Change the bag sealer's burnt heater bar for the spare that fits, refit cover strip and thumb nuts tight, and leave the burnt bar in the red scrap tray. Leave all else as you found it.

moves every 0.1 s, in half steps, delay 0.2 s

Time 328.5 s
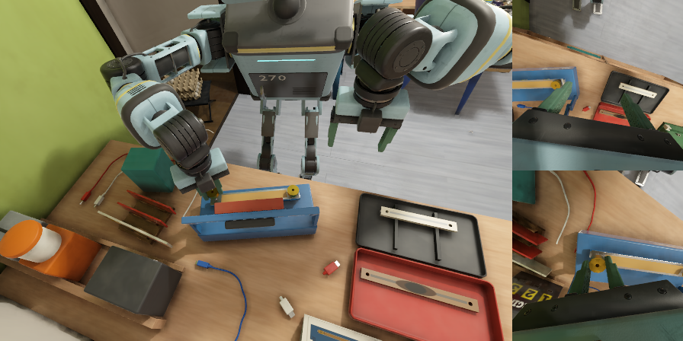C555 R458633321499600500591501541027e409587381 L543607332500600500597500476090e610573361

hold
hold
hold
R502500499
hold
R502502499
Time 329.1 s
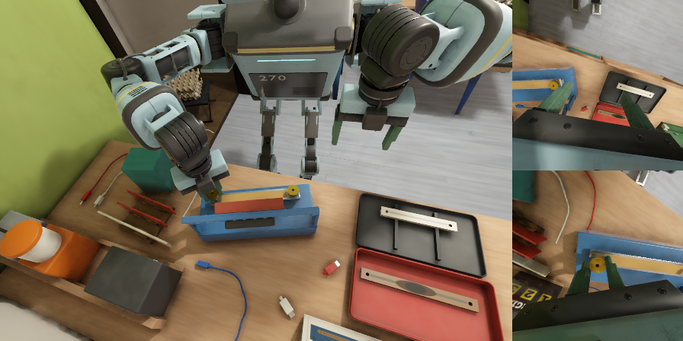C555 R458633321499600500591501541027e409587380 L543606332500600500597500477090e610573361

R500504500
R501506502
R501506502
R500504500
R500504500
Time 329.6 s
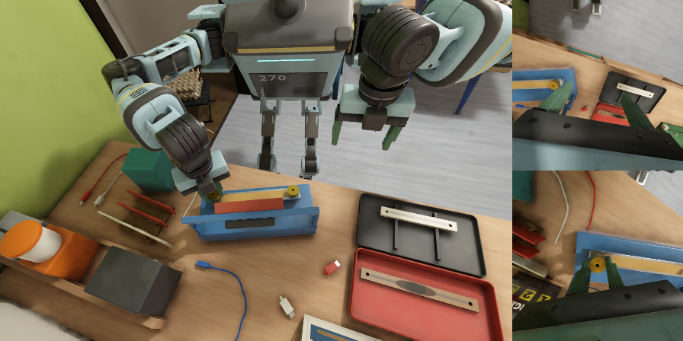C555 R458635321499600500591501541027e409588380 L543606332500600500597500477090e610573361

R500506500
R500506500
R500504500
hold
hold
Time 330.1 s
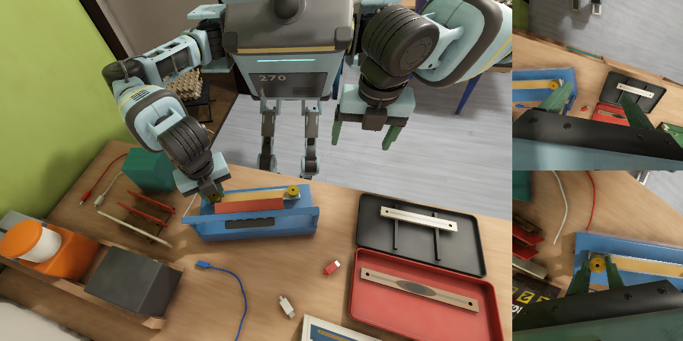C555 R458636321499600500591501541027e409588380 L543606332500600500597500477090e610573361

hold
R500498500500516500500
R500498500500536500500e501490502
R500498500500558500500
R500500500500572500500
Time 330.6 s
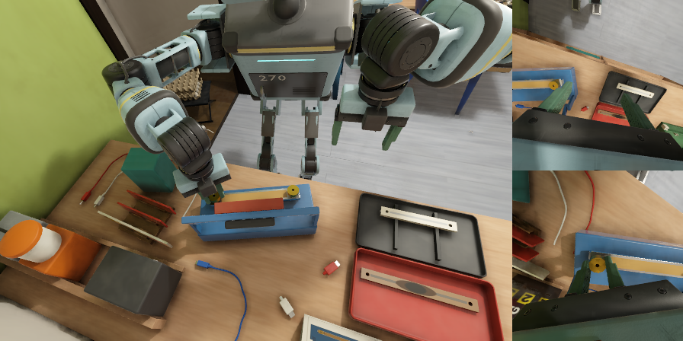C555 R458636321499600500595501532027e409588380 L543606332500600500597500477090e610573361

R500500500500578500500
R500500500500580500500
R503500500500580500500
R503500500500580500500e501492502
R503500500500580500500
